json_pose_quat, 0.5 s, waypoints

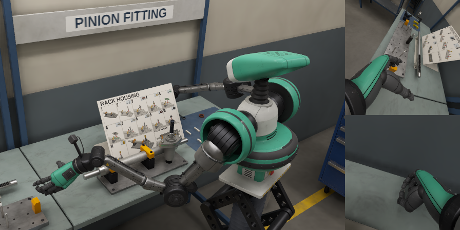R 727 -191 18, 13 42 -90, 95 -30 0, 2, tips 17 33 107, 18 57 108, 7 44 64, -10 41 57, -22 41 52. L 525 608 163, 88 -3 -48, 13 -95 30, 96, tips 15 12 123, 21 -106 124, 4 -106 125, -13 -107 122, -28 -104 102. Base. Camera -489 1260 1091, 51 -71 -49, -78 -62 8
{"right": {"position": [0.727, -0.191, 0.018], "rotation": [0.133, -0.785, -0.577, -0.180], "gripper": 0.002, "thumb": [0.017, 0.033, 0.107], "index": [0.018, 0.057, 0.108], "middle": [0.007, 0.044, 0.064], "ring": [-0.010, 0.041, 0.057], "little": [-0.022, 0.041, 0.052]}, "left": {"position": [0.525, 0.608, 0.163], "rotation": [0.097, 0.851, 0.132, 0.499], "gripper": 0.096, "thumb": [0.015, 0.012, 0.123], "index": [0.021, -0.106, 0.124], "middle": [0.004, -0.106, 0.125], "ring": [-0.013, -0.107, 0.122], "little": [-0.028, -0.104, 0.102]}, "base": [0.000, 0.000, 0.000]}

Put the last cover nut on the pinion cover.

{"right": {"position": [0.689, -0.295, 0.054], "rotation": [0.134, -0.785, -0.578, -0.178], "gripper": 0.000, "thumb": [0.018, 0.039, 0.104], "index": [0.019, 0.050, 0.105], "middle": [0.007, 0.045, 0.063], "ring": [-0.010, 0.043, 0.055], "little": [-0.021, 0.041, 0.051]}, "left": {"position": [0.524, 0.608, 0.163]}}
